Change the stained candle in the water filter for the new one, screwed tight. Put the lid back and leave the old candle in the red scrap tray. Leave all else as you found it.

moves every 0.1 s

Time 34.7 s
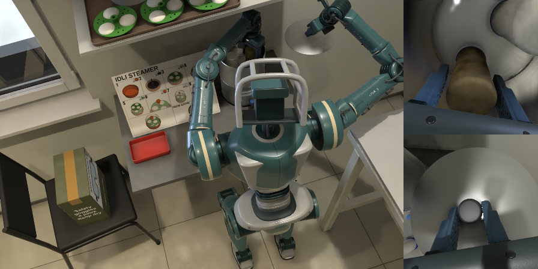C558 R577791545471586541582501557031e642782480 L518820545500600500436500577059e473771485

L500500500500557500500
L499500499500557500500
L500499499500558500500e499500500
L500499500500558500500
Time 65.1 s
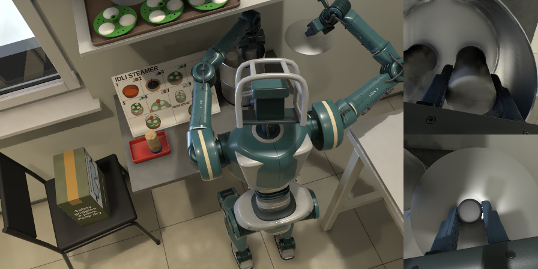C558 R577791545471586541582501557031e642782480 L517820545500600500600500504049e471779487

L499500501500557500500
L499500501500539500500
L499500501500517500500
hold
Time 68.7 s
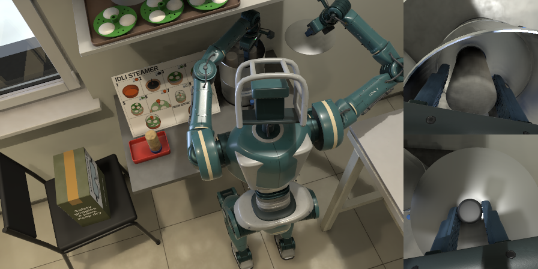C558 R577791545471586541582501557031e642782480 L517820545500600500449500414058e471774486

L500500500500500500460
L500500500500500500460
L500500500500500500490
L500500500500502500490
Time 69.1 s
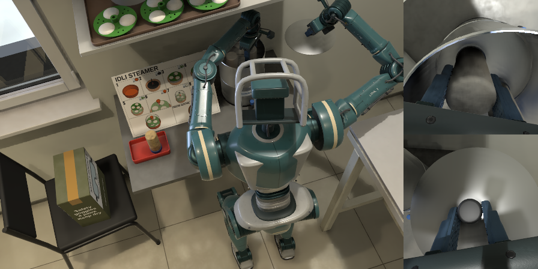C558 R577791545471586541582501557031e642782480 L517820545500600500449500414049e471774486

L500500500500519500490
L500500500500541500500
L500500500500554500500
L500500500500558500500
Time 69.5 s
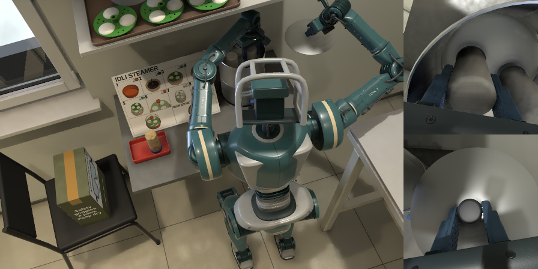C558 R577791545471586541582501557031e642782480 L517820545500600500415500447049e471775486

L499500500500558500500
L499500500500558500500
L499500500500558500500
L499500500500558500500
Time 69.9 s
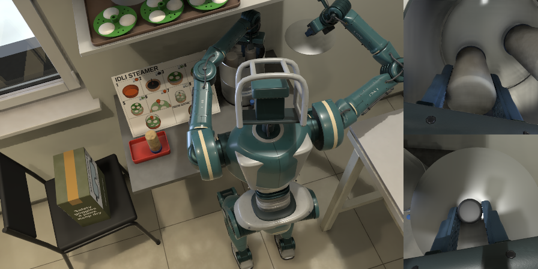C558 R577791545471586541582501557031e642782480 L517820545500600500408500538049e471776486

L499500500500558500500
L499500500500558500500
L498500500500558500500
L498500500500558500500
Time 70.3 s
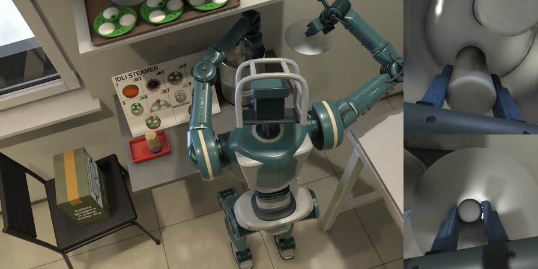C558 R577791545471586541582501557031e642782480 L517820545500600500467500594049e471777487

L498500500500558500500
L498500500500558500500
L498500500500558500500
L498500501500559500500
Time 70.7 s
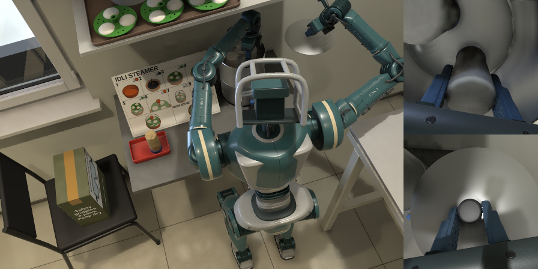C558 R577791545471586541582501557031e642782480 L517820545500600500548500588049e471778487

L498500501500558500500
L498500501500558500500
L498500501500557500500
L499500501500558500500
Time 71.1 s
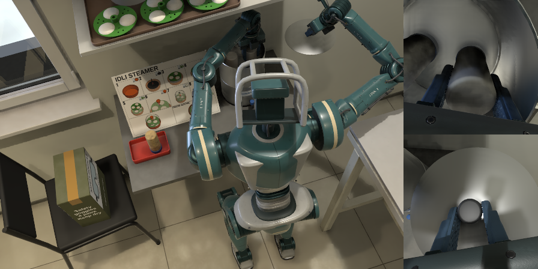C558 R577791545471586541582501557031e642782480 L517820545500600500597500523049e471778487

L499500501500558500500
L499500501500557500500
L499500501500539500500
L499500501500516500500
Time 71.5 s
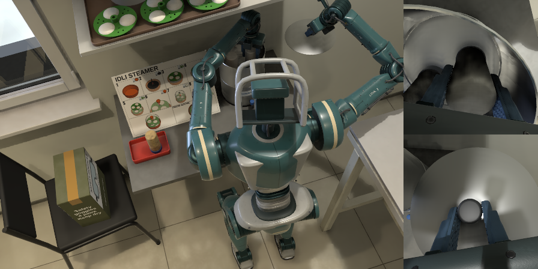C558 R577791545471586541582501557031e642782480 L517820545500600500591500459049e471779487

L499500501500503500500
hold
L499500501500500500514
L499500501500500500510
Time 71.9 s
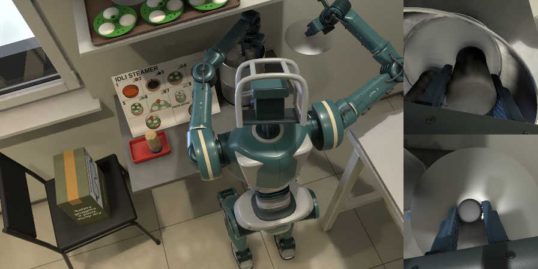C558 R577791545471586541582501557031e642782480 L517820545500600500591500458055e471779487

hold
hold
L501500500500498500500
L501500500500482500500
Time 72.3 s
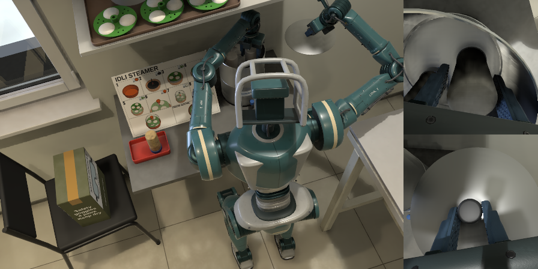C558 R577791545471586541582501557031e642782480 L517821545500600500592500461058e471779487

L500500500500461500500
L500500499500448500500
L500500499500445500500
L500500500500445500500
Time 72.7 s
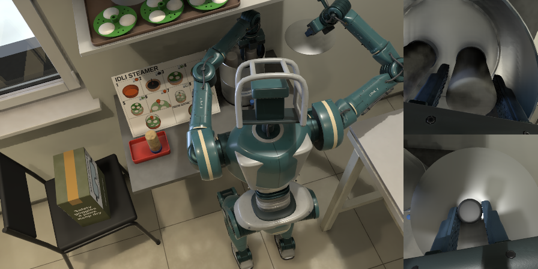C558 R577791545471586541582501557031e642782480 L517821545500600499595500532059e471779487

L500499500500445500500
L500500500500446500500
L500500500501445500500
L500500500500445500500
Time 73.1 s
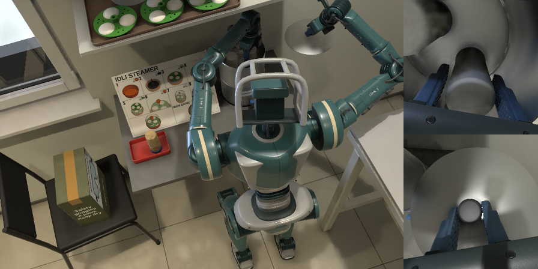C558 R577791545471586541582501557031e642782480 L517820545500600500544500590059e471778487

L500500500500445500500
L500500500500445500500
L500500499500446500500
L499499500500445500500
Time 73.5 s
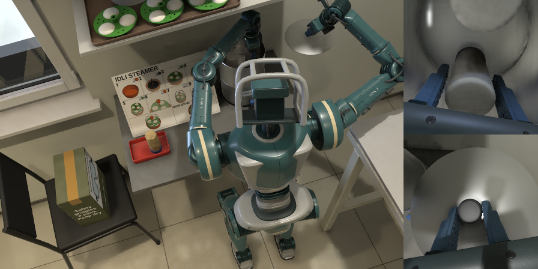C558 R577791545471586541582501557031e642782480 L517821545500600500467500595059e471778487

L499499500500445500500
L500499500500445500500
L500500500500445500500
L500500500500445500500
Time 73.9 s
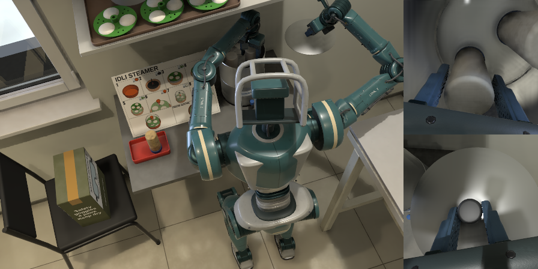C558 R577791545471586541582501557031e642782480 L517820545500600500410500543059e471777487

L500500500500445500500
L500500500500445500500
L500500500500446500500
L500500500500446501500
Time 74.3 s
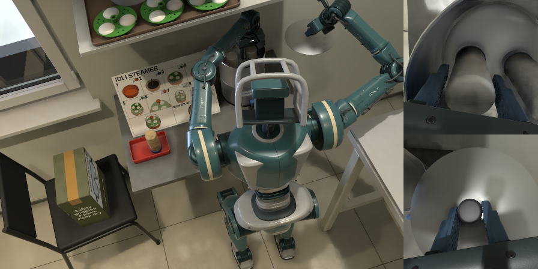C558 R577791545471586541582501557031e642782480 L517820545500600500406500466059e471776486

L500500499500445501500
L501500499500445500500
L500500500500445500500
L499500500500446500500e500494498
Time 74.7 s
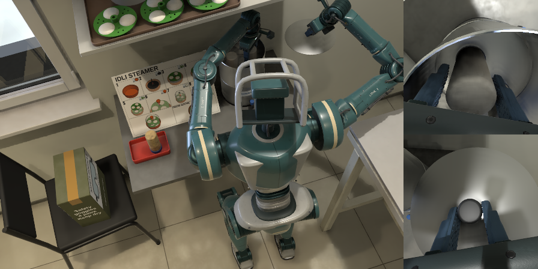C558 R577791545471586541582501557031e642782480 L517821545500600500458500409059e471775486

L500500500500447500500
L500499500500462500500
L500500500500483500500
hold
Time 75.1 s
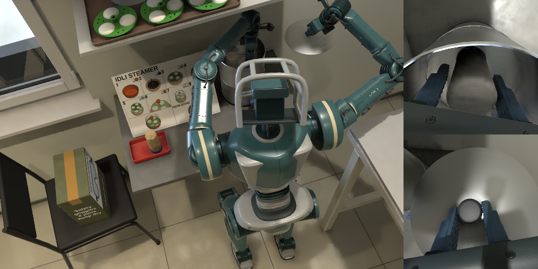C558 R577791545471586541582501557031e642782480 L517820545500600500500500400058e472774486

L500500500500500500460
L500500499500501500460
L500500499500501500460
L500500500500500500490
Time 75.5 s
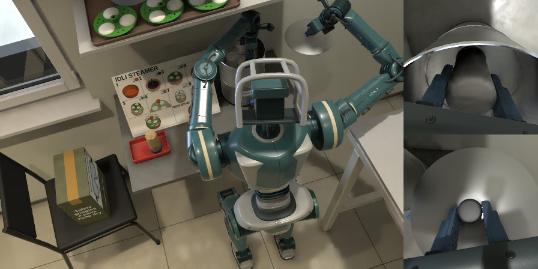C558 R577791545471586541582501557031e642782480 L517820545500600500500500400049e471774486

L500500500500501500490
L500500500500518500490
L500500500500540500500
L500500500500553500500
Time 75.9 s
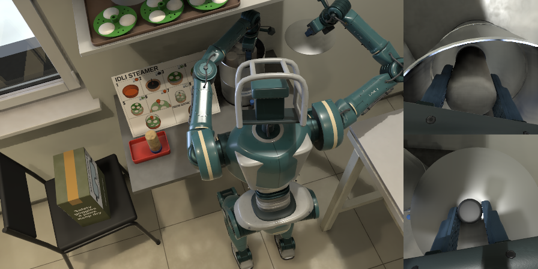C558 R577791545471586541582501557031e642782480 L517820545500600500464500407049e471774486

L500500500500557500500
L500500499500557500500
L499500499500557500500
L499500499500556500500
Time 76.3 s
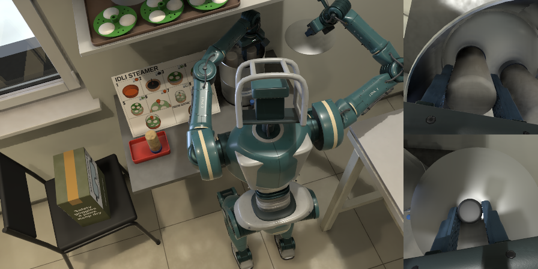C558 R577791545471586541582501557031e642782480 L517821545500600500407500462049e471775486

L499501499500557500500
L499501500500556500500
L499501500500556500500
L499501500500557500500
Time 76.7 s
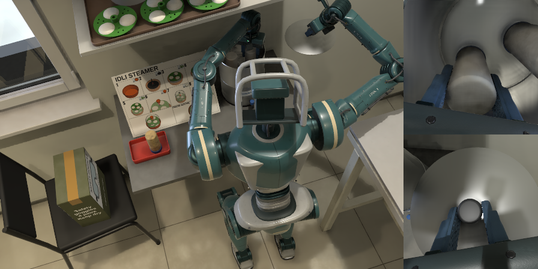C558 R577791545471586541582501557031e642782480 L517821545500600500409500541049e471776486

L499502500500557500500
L499502500500557500500
L498502500500556500500
L498502500500557500500
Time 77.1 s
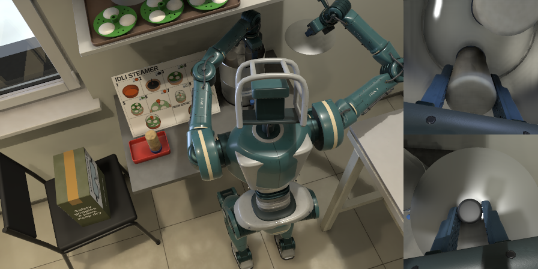C558 R577791545471586541582501557031e642782480 L517821545500600500468500595049e471777487

L498502500500556500500
L498502501500556500500
L498503501500555500500
L498503501500538500500
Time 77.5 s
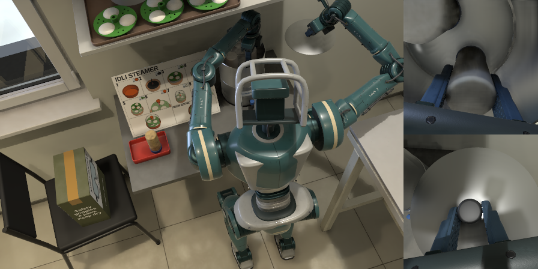C558 R577791545471586541582501557031e642782480 L517821545500600500544500590049e471778487

L498503501500517500500
hold
hold
L498503502500521500500
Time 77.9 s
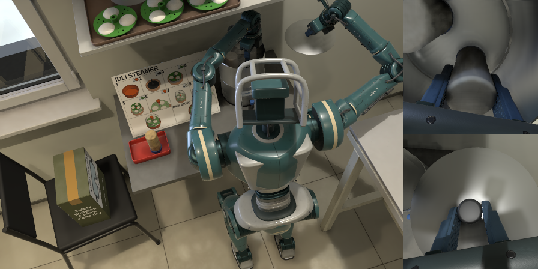C558 R577791545471586541582501557031e642782480 L517821545500600500553500585049e471778487

L499503502500543500500
L499503502500549500500
L499503502500544500500
L499503502500537500500
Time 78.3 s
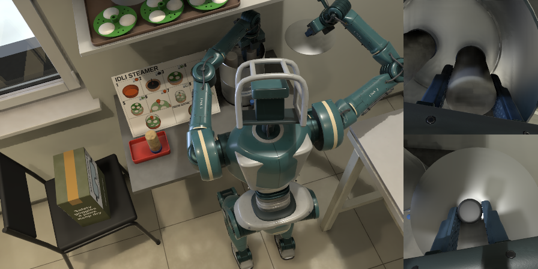C558 R577791545471586541582501557031e642782480 L517821545500600500594500534049e471779487

L499503502500531500500
L499503502500525500500
L499503502500522500500
L499503502500517500500
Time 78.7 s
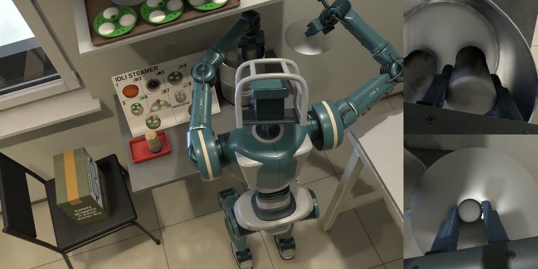C558 R577791545471586541582501557031e642782480 L517821545500600500600500500049e471779487

L499502502500514500500
L499502502500510500500
L500502502500506500500
L500502502500504500500
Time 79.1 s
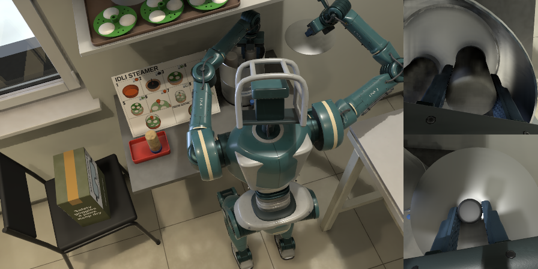C558 R577791545471586541582501557031e642782480 L517821545500600500599500489049e471779487

L500503502500503500500
L500500501500500500500
hold
hold
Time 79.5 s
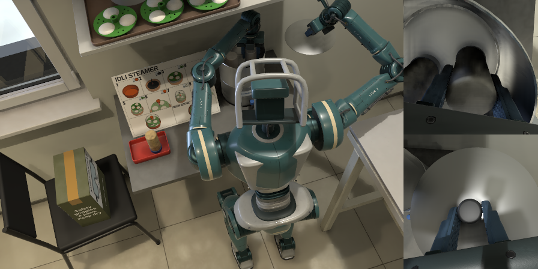C558 R577791545471586541582501557031e642782480 L517821545500600500599500488049e471779487

hold
hold
L500500501500500500514
L500500501500500500511
hold
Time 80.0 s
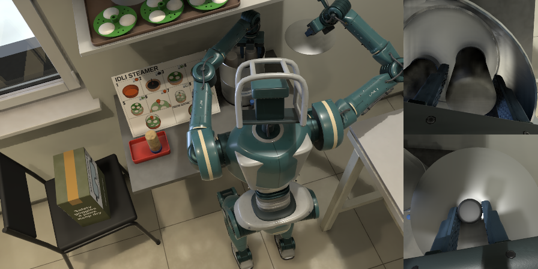C558 R577791545471586541582501557031e642782480 L517821545500600499599500488060e471779487

hold
L500500499
L500495500
L500488500
L500475500
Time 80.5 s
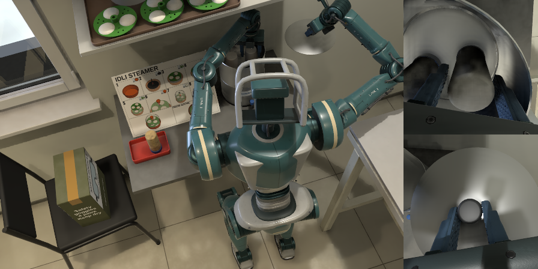C558 R577791545471586541582501557031e642782480 L517817545500600499599500488060e471778487

L500463500
R495499499 L495458496500498500500
R487500499 L489461487500496500500
R476500498 L481472478500493500500
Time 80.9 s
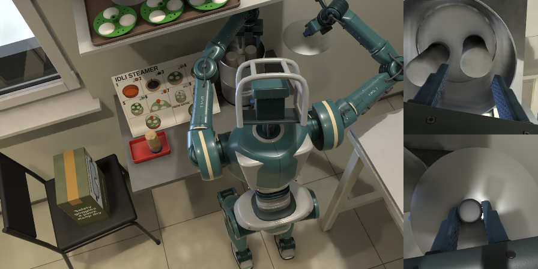C558 R575791545471586541582501557031e641782481 L515803543500600500600500491060e473770484

R466500497 L476486470500491500500e448486493
R460500497 L474497464500490500500e442483487
R454500495 L471500460499489500500e443483482
R448500494 L468500457499488500500
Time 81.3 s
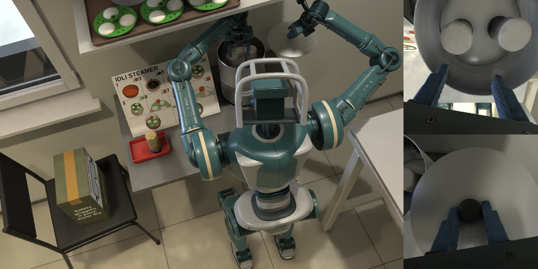C558 R556791543471587541582501557031e634778489 L503799527500600500600500507060e450763480

R445500494 L466500456499487500500
R445500495 L466500457499487500500
R445499496e461484521 L467500458499487500500
R445499496 L466500457499487500500
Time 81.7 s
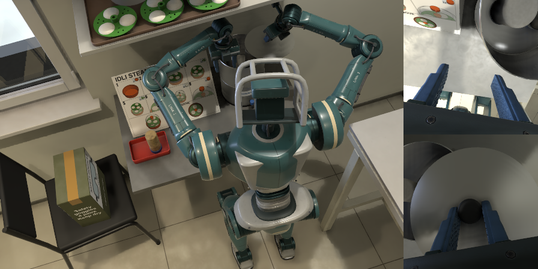C558 R533792542471587541582501557031e618772500 L488799510500600500597500525060e429762471

R444498495 L465499456499487500500e459499466
R445500494 L466498456499488500500e462500464
R450502495 L469499458499488500500e466502465
R458505496 L473501463499489500500e472504468
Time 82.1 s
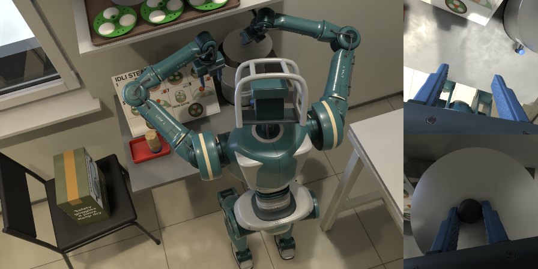C558 R511792541471587541582500557031e600767506 L474798492500600500591500542060e413762457

R474511497 L480500473499492500500
R488514499 L487500482499495500500
R498509500 L494499492
hold
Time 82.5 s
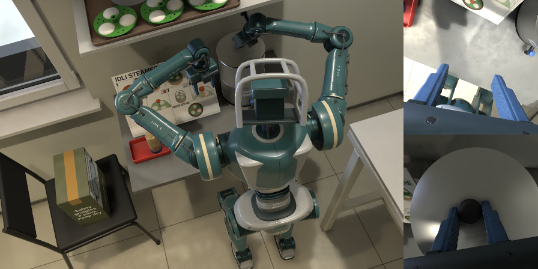C558 R506797540471586541582501557031e594768508 L469798486500600500588500547060e407764449

hold
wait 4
L500501499
hold
hold
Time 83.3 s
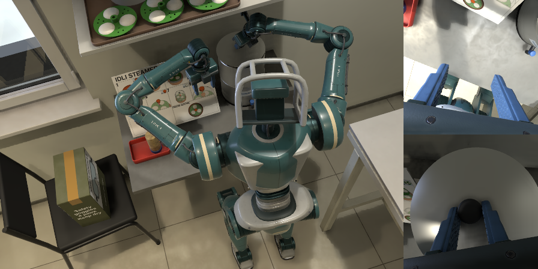C558 R506797540471586541582501557031e594768508 L469799486500600499588500547060e407764449

hold
R501500502
R503500504
hold
hold
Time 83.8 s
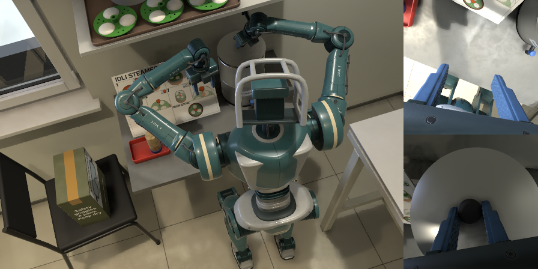C558 R507797541471586541582501557031e595768508 L469799486500600499588500547060e407764449

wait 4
R500499499
hold
hold
hold
R500500500
R500503500
R500505500
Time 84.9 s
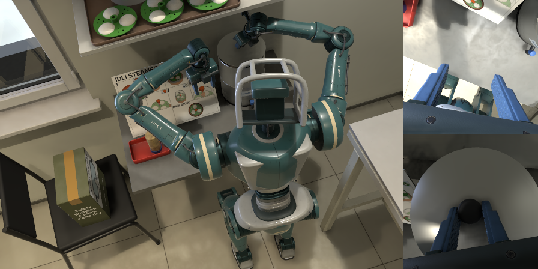C558 R507797541471586541582501557031e595768508 L469799486500600499588500547060e407764449

R500505500
R500505499
R500505499
R500504500
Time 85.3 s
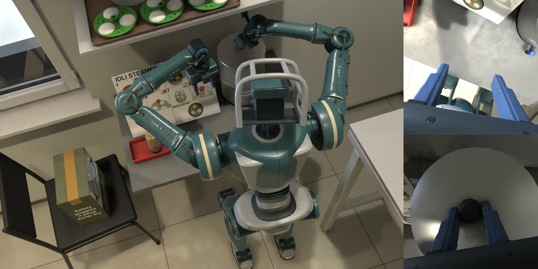C558 R507800541471586541582501557031e595770509 L469799486500600499588500547060e407764449

R500503500
R500502500
hold
R500502500
hold
hold
R500500500500500500500
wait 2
